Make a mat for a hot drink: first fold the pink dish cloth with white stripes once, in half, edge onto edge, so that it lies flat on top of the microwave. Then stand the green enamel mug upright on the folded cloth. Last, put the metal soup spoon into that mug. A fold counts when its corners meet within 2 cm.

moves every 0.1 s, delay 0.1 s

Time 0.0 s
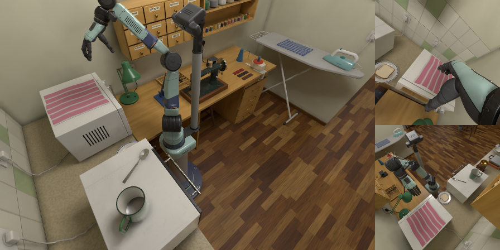C550 R392609454500600500421500439096t515488623i521606624m504606625r487607622l472604602e477627470

hold
Rm500498500
Ri498500500m500481499r500489501l500498501
Ri496500500m500456485r500458494l502476507
Ri495500500m502446462r502437467l506446496
Rm502461457r503452448l507440467
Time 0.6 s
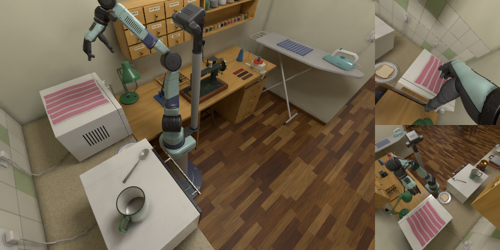C550 R392609454500600500421500439079t515488623i517606624m504559607r488560612l475574609e477627470

Ri498500500m502484471l505464455
Rl501491467
Rm500499494l500501485
Rt500501500i500499500m500500495r500500495
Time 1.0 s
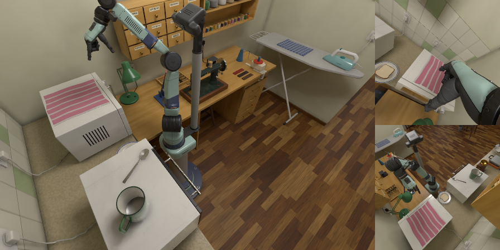C550 R392609454500600500421500439071t515488623i515605624m506543578r490540570l479538562e477627470

R492502505500505500500t500512501i500489501l500501497
R479505514500512500500t500515501i500487501
R472512518500519500500t500513498i500485494
R474519516500523500500t500511492i500486486
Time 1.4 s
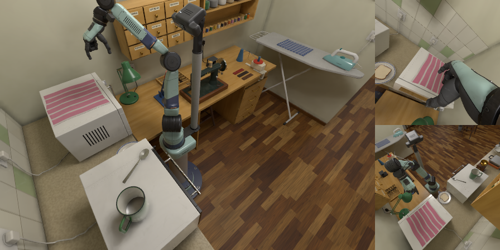C550 R389610457500600500416500446052t515501624i515593625m506543574r490540566l478539559e476627470

R480525512500524500500t501512484i501488484
R484528510500524500500t501510485i500497492
R486529509500524501500t499504492i500497496
R486529509500524501500t499502499i500498499
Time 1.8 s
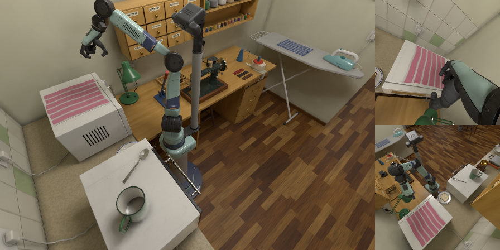C550 R381619461500600500403500474030t516516608i516579609m506543574r490540566l478539559e482625465

R486528509500524501500t500509499i502490496m500500498r500501498l501500498
R486528509501524500500t500504499i500497499m500500499r500500499l501500500
R486528509501524500500t501499498i500502500m500500501r500500501
R486528509500524500500t500496499i499505501r500500501l500500501
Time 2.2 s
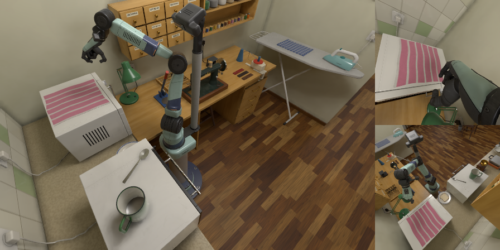C550 R376629464500600500400500502024t516520607i516574607m506543573r490540565l479539559e487623458

R486527509500524500500
R486526509500524500500
R485524509500523500500
R486523509500523500500
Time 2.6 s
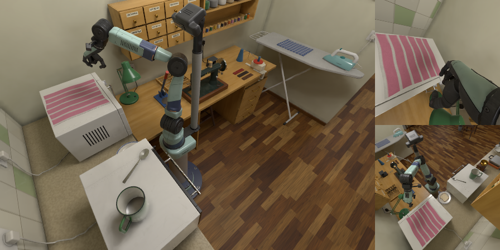C550 R372638468500600500405500530028t516517606i516577607m506543574r490540566l479539559e487621450

R486521509500524500500
R486519509501524500500
R485517509501524500500
R485515509501524500500
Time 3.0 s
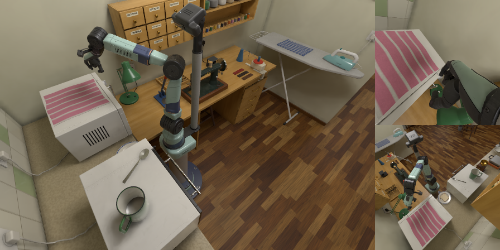C550 R367644470500600500415501552028t516517606i516577607m506543574r490540566l479539559e483620443

R485513509500524500500
R486511509500524500500
R486509509500523501500
R486508509500523500500
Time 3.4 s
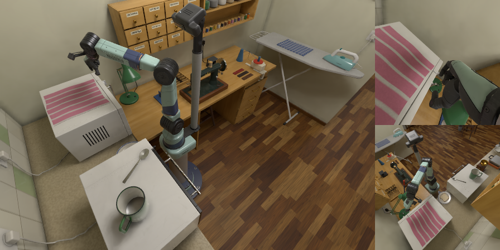C550 R362648474500600500435500576028t516517606i516577607m506543574r490540566l479539559e472619428

R485507509501524500500
R485507509501524500500e454510463
R485507509500524500500
R485506509500524500500
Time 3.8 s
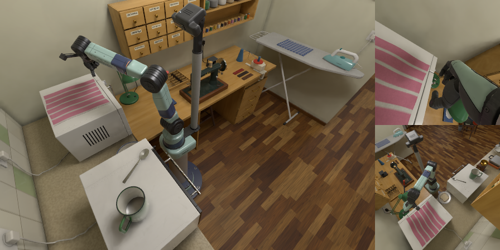C550 R357651477500600500459500591028t516517606i516577607m506543574r490540566l479539559e457621416

R485506509500524500500
R486506509500524500500
R484509510500523500500
R482512511500521500500
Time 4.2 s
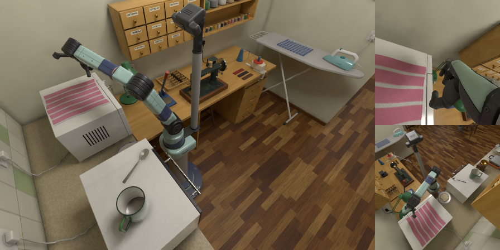C550 R352653480500600500486500599028t516517606i516577607m506543574r490540566l479539559e441627410

R479517513500519500500
R476521515500517500500
R476523515500513500500
R478522514500510500500
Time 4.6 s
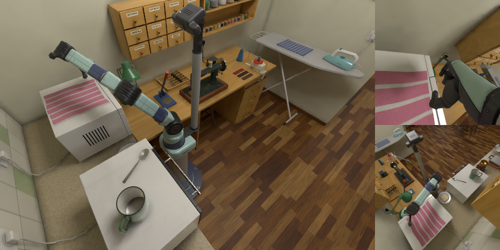C550 R344659485500600500507500600028t516517606i516577607m506543574r490540566l479539559e425635411

R483519511500507500500
R486515509500505500500
R490511506500503500500
hold
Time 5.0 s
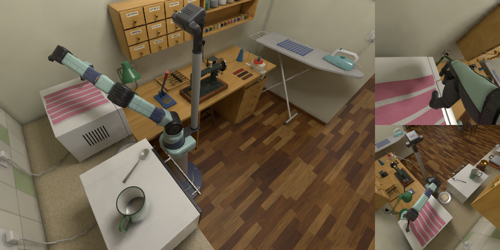C550 R339665488500600500514500599028t516517606i516577607m506543574r490540566l479539559e418640413

hold
hold
hold
Re502498503
Re507493508
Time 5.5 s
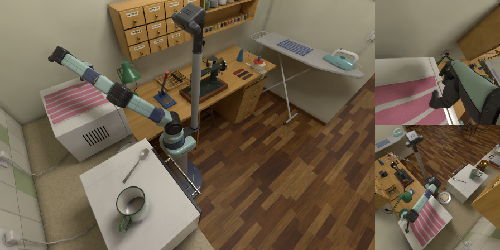C550 R339666488500600500514500599028t516517606i516577607m506543574r490540566l479539559e417640414

Re510489514
Re512488517
Re512488519
Re512489519
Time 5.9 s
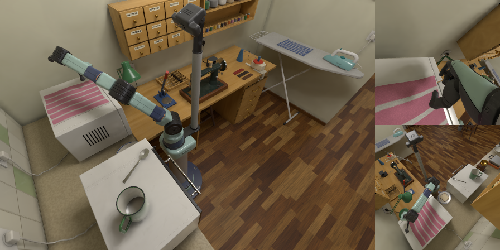C550 R339666489500600500514500599028t516517606i516577607m506543574r490540566l479539559e420637417

Re511490520
Re510491520
hold
Re505496510
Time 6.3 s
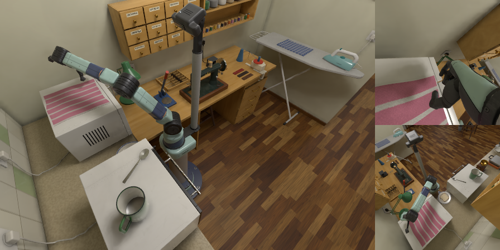C550 R339665489500600500514500599028t516517606i516577607m506543574r490540566l479539559e424633425

hold
R500500500
hold
hold
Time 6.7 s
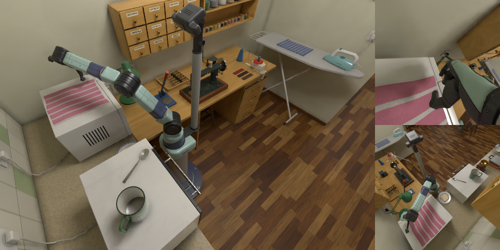C550 R339665489500600500514500599028t516517606i516577607m506543574r490540566l479539559e425632426

R500511502
R500522504
R500527505
R500525505
R500520504
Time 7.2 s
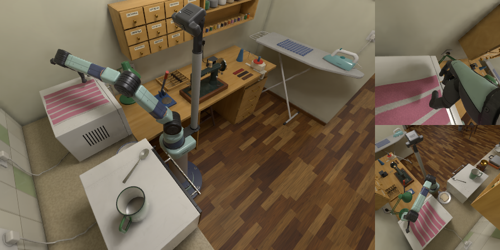C550 R339671490500600500514500599028t516517606i516577607m506543574r490540566l479539559e426632425

R500516503
R500511502
R500507501
hold
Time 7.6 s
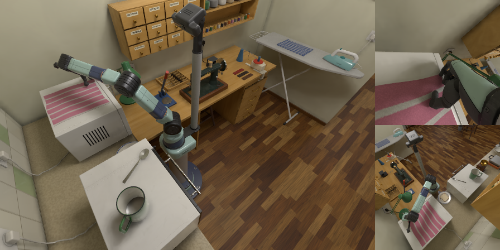C550 R339677491500600500514500599028t516517606i516577607m506543574r490540566l479539559e426632425

R500503500
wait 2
R500503498t501505500i501495501
R500502496
R499502494
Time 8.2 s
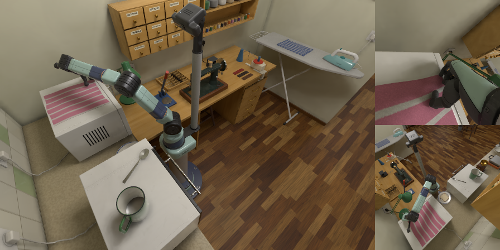C550 R339677490500600500514500599022t516521606i517573607m506543574r490540566l479539559e426632425

R499502493i500495500
R499502493t500501500
R499502493t500499500i500496500
R499502493t499496500i500496501
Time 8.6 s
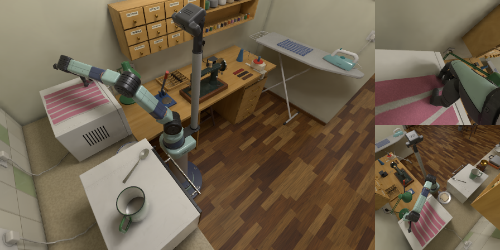C550 R338677488500600500514500599018t517523606i517568607m506543574r490540566l479539559e426632424

R499501493i500496501
R499501493i501496501
R499502493i500496501
R500502495i500496501
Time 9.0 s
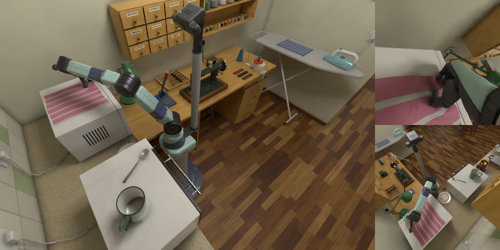C550 R338677486500600500514500599018t516519606i518563607m506543574r490540566l479539559e426632423

Ri500496501
Ri500496501
Ri500496501
Ri500496501
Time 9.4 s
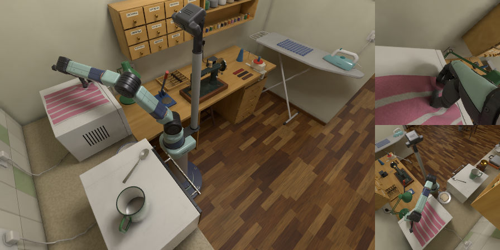C550 R338677486500600500514500599016t516519606i519557607m506543574r490540566l479539559e426632423

Ri500496501
Ri500496501
Ri500496500
Ri500496500
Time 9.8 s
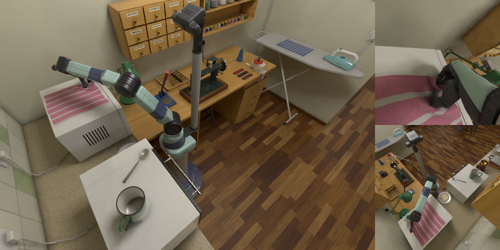C550 R338677486500600500514500599013t516519606i519552607m506543574r490540566l479539559e426632423

Ri500496500
Ri500501500
Rt501510498i501493496m500500498r500500498l500500499
Rt502518495i503487490m500500497r500500497l500500497e498502496
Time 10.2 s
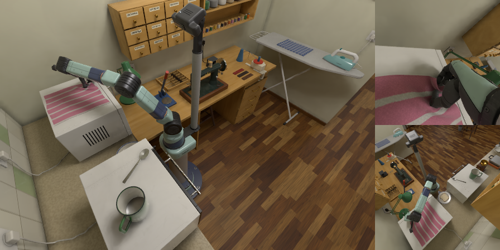C550 R338677485500600500514500599009t516522606i520548606m506543574r490540565l479539559e426632423

Rt503523492i504483486m500500497r500500497e496503492
Rt502519493i503487490m500500497r500500497l501501497e495504489
R499499498501500500500t502519492m500500497r500500497
R499497496503500500500t503519490i504485487m500500497r500500497l501501498
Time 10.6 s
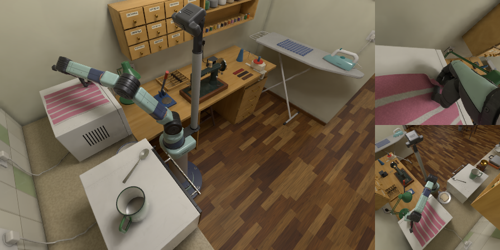C550 R338677485500600500514500599000t517532606i520545606m506543570r490540561l479540555e425633420

R499495491505499499500t503519488i504484485m500500497r500500497l500500498
R499492486508499499500m500500497l500500498
R498490478510497499500t503519487m500500497r500501497l500500498
R498490469512495499500m500500497l500501498
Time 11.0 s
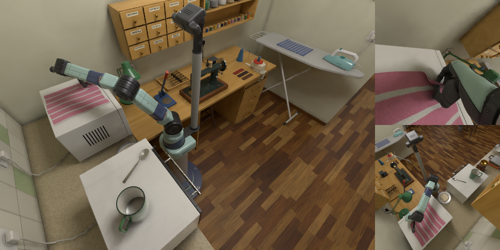C550 R338675481501600508513492599000t516534607i520547607m506544566r491540558l479540553e426633417

R498492462512493499500
R498495458511492499500m500501498r499501499
R498497457510491499500t504519486l500501499
R499498456508492500500m500501499r499502499
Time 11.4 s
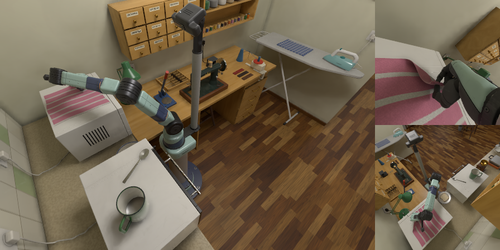C550 R337673469500598521504479598000t516534607i520547607m506544563r490542556l478542551e432632409

R500498456507493500500
R500498457506494500500
R501499457505495500500
R501499457504495500500
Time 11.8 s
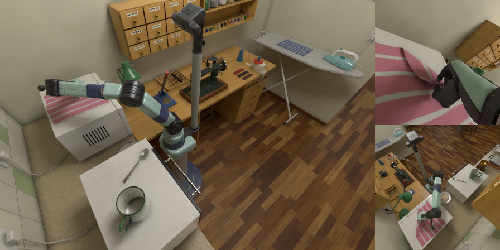C550 R336672454499596529496471596000t517535607i520547607m506545563r490543556l478542551e437631404

R502499457503495500500
R504499458503494500500
R507499458503492500500
R511500459503488500500
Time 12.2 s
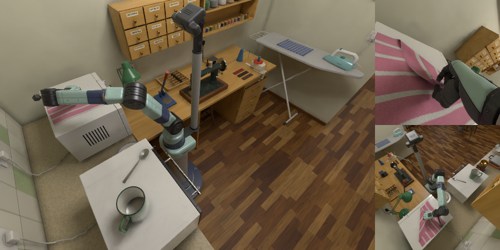C550 R337672440496595532490467594000t517535607i520548607m506545563r490543556l478542551e441630400

R516500462502484500500
R521500466501480500500
R525500472500478500500
R526500478500477500500
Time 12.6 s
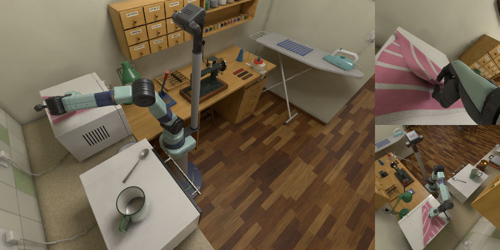C550 R343671428489594533470466589000t518535607i520548607m506545563r490543556l478542551e454625404

R526500486500477500500
R526501492500477500500
R526501497500477500500
R526501500499477500500
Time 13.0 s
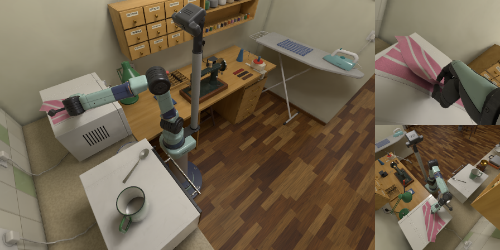C550 R352672424481594529447465578000t518535607i520548607m506545563r490543556l478542551e469619420

R526501504499477500500
R525501508500476500500
R522502513500476500500
R520502518500477500500e528513570
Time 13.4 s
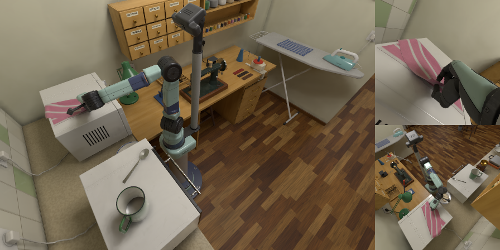C550 R360672426473594522428465560000t518535607i520548607m506545563r490543556l478542551e480619443

R517502521500478500500e526517567
R515501522500479500500e522521565
R511501520500482500500e517522556
R508501518500486500500e513520545
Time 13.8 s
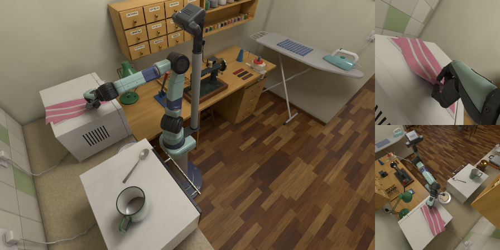C550 R365672432469594516417465543000t519535607i520548607m506545563r490543556l478542551e487624460

R505501514500489500500
R504500511500492500500
R502500508500495499500
hold
